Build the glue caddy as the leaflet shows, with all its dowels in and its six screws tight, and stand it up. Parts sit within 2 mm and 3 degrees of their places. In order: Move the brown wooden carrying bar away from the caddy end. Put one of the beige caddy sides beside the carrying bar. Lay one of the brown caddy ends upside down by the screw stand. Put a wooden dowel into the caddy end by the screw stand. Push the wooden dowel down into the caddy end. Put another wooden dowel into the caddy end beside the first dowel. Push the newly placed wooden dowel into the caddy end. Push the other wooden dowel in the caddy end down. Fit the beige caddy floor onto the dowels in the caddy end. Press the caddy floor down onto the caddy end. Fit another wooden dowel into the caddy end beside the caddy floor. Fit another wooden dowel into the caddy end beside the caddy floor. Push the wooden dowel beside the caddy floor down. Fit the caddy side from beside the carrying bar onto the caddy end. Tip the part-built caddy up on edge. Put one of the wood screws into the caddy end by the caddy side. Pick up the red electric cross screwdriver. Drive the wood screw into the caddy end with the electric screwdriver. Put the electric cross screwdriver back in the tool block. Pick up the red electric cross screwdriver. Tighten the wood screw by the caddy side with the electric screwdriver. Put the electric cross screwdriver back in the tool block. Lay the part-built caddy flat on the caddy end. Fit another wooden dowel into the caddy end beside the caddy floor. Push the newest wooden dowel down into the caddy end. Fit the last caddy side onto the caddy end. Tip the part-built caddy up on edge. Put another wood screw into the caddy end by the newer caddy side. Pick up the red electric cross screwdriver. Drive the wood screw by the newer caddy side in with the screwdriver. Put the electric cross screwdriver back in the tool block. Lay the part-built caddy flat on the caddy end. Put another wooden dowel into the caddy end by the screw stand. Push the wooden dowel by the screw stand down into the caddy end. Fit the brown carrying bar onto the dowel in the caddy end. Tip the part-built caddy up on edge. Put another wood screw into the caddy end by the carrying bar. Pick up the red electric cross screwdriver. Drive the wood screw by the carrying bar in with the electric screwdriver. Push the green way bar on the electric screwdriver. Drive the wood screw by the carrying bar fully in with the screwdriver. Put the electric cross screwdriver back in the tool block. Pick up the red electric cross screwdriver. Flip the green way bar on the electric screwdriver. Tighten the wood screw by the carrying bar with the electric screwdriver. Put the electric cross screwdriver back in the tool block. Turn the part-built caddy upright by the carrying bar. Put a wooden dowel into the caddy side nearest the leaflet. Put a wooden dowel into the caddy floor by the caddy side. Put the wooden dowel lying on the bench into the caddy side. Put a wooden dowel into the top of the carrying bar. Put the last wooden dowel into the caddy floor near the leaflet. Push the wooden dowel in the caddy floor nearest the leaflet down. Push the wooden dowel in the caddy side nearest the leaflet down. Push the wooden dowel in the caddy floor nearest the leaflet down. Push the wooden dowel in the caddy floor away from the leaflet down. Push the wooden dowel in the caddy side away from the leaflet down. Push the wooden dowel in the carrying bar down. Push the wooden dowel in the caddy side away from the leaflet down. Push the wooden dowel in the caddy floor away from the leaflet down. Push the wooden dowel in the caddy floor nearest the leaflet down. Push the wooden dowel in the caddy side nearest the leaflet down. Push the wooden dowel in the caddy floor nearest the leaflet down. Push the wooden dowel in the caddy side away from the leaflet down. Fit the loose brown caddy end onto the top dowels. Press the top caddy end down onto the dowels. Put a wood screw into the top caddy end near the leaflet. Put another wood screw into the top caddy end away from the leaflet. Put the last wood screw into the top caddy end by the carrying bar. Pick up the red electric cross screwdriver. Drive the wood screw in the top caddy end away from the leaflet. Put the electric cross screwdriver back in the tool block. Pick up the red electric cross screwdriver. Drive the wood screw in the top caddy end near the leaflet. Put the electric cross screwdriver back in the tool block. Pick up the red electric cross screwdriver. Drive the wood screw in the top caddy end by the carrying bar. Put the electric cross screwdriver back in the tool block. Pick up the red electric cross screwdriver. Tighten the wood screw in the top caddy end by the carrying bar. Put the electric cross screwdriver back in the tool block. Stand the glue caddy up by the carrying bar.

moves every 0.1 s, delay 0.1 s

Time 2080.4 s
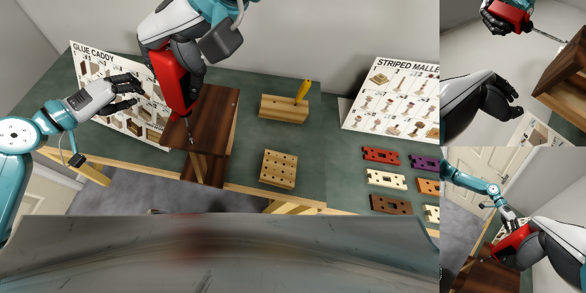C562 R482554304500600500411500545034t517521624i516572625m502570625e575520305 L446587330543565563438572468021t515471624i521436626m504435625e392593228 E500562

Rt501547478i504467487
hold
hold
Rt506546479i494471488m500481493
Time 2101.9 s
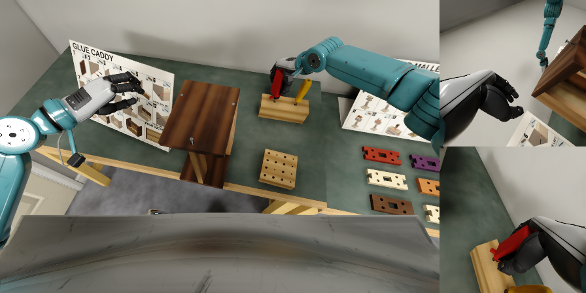C563 R557627381500600500465500594055t515511624i521581626m504581625e596558297 L451585331542565563438572468021t515471624i521436626m504435625e397592229 E500562

Rt500507500i500496500m500497500
Rt500506499i500496499m500496499
Ri500495499m500495499
Rt500505499i500496499m500496499
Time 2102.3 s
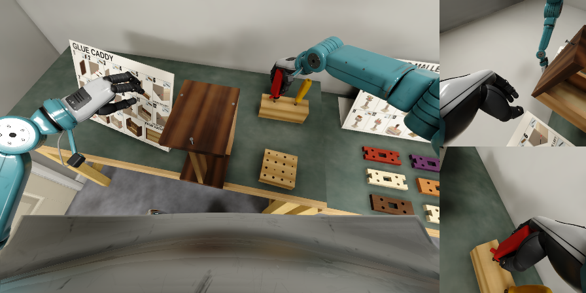C563 R557627381500600500465500594042t515520624i521575625m504578625e596558297 L451585331542565563438572468021t515471624i521436626m504435625e397592229 E500562

Rt500505500i500496500m500497500
Rt501507499i500496500m500497500
Rt501508499i500495500m500496500
Rt501509498i500494499
Ri500493499m500496499
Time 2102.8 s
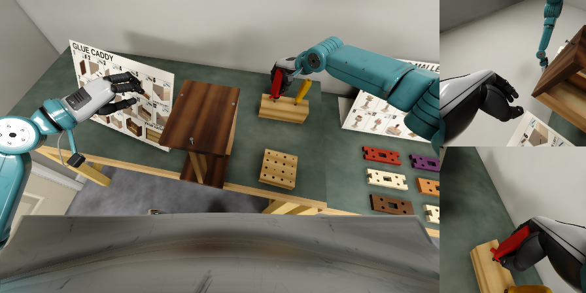C563 R557627381500600500465500594038t515521624i521573625m504575625e596558297 L451585331542565563438572468021t515471624i521436626m504435625e397592229 E500562

Rm500496499
Rt500509499
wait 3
R500502500
R500504500
R500505500
hold
hold
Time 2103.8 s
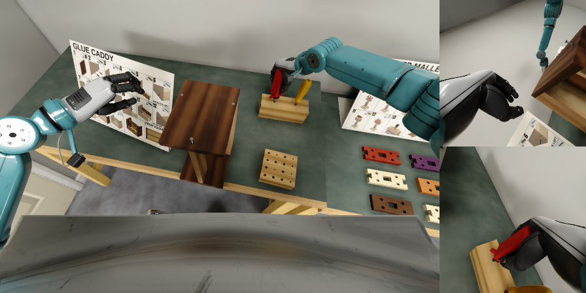C562 R553628380500600500466500594038t515520624i521572625m504574625e591559295 L446586329543565563438572468021t515471624i521436626m504435625e392593228 E500562

hold
R500505499
hold
hold
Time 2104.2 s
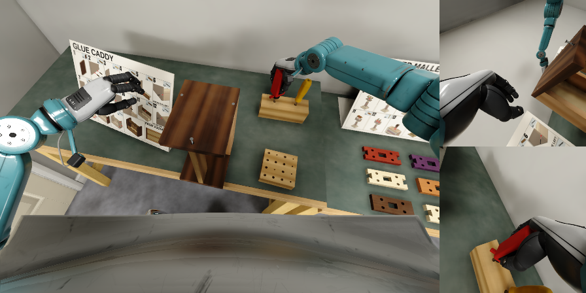C562 R553628380500600500466500594038t515520624i521572625m504574625e591559295 L446587329543565563438572468021t515471624i521436626m504435625e392593228 E500562

R500504500t502514498i500493499m500495500
Rt503525493i499485496m500492498
R500504500t504530491i499482495m500490497
R500504500t504531490i499480495m500489497
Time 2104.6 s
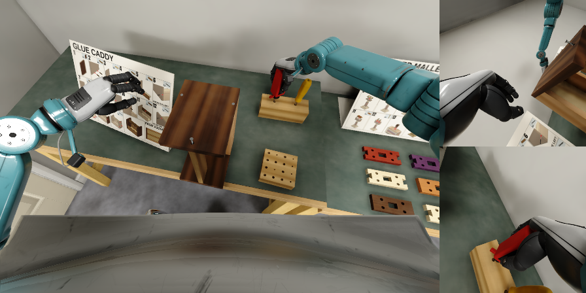C562 R553629380500600500466500594036t515522624i521572625m504574625e591559295 L446587329543565563438572468021t515471624i521436626m504435625e392593228 E500562

Rm500488497
Rt503532489i500479494
Rt503533489
hold
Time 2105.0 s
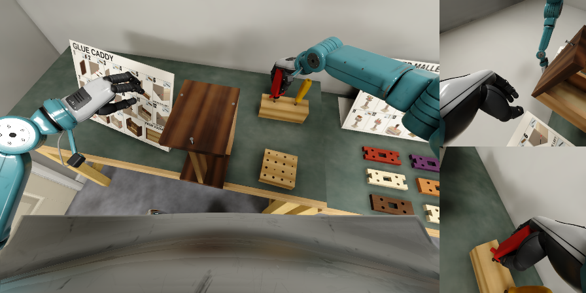C562 R553628380500600500466500594036t515522624i521572625m504573625e591559295 L446586329543565563438572468021t515471624i521436626m504435625e392593228 E500562

Rt503535487i499477493m501487496
Rt504536487
R499503499t504537487i499476493
Rt504537486m500486496
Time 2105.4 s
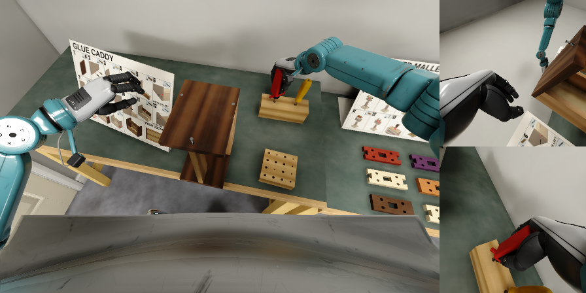C562 R553628380500600500466500594036t515522624i521572625m504573625e591559295 L446586330543565563438572468021t515471624i521436626m504435625e392593228 E500562

Rt504538485i499475492
Rt504540485
Rt504540484i500474491m501486495
Rt505541483i500473491m501485495
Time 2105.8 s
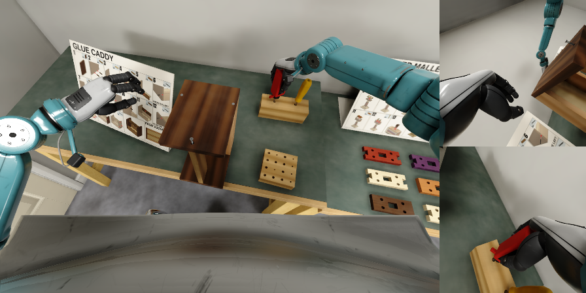C562 R553628380500600500466500594035t515522624i520572625m504573625e591559295 L446586329543565563438572468021t515471624i521436626m504435625e392593228 E500562

hold
Rt505543482i500472490
hold
Rt505544481i499471490m500484495
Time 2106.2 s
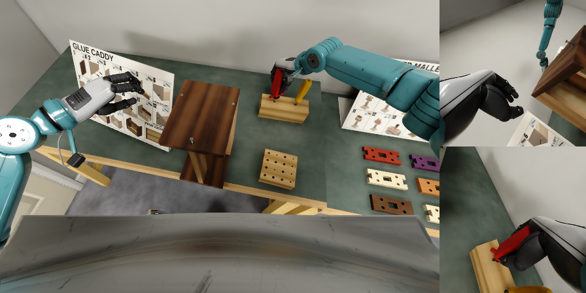C562 R553628380500600500466500594035t515522624i522571625m505573625e591559295 L446586329543565563438572468021t515471624i521436626m504435625e392593228 E500562

Rt505545479i498471489
hold
Rt506546478i500469488m501483494
hold
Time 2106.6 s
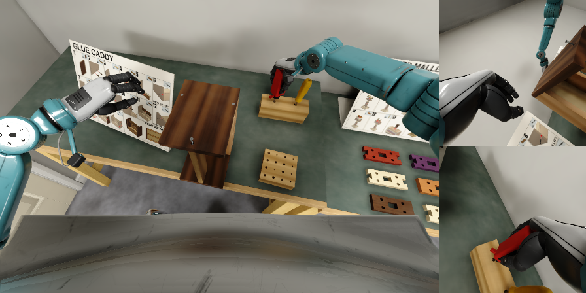C562 R553628380500600500466500594035t514522624i523571625m504573625e591559295 L446586329543565563438572468021t515471624i521436626m504435625e392593228 E500562

hold
hold
hold
R499498500
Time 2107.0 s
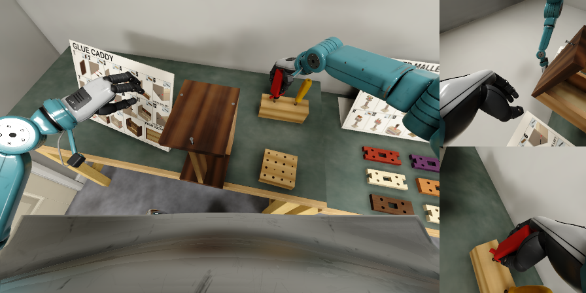C562 R553628380500600500466500594035t514522624i526570625m505574625e591559295 L446586329543565563438572468021t515471624i521436626m504435625e392593228 E500562

R500493500t509547479
R500484500
R500477499
R500476500e507486501
